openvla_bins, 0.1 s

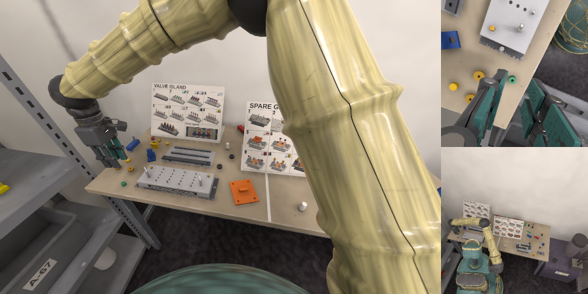R -371 43 517, 0 78 62, -6 62 -78, 30. Base. Camera 502, 0 -78 -63

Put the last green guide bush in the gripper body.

121 135 133 128 121 123 68 128 128 128
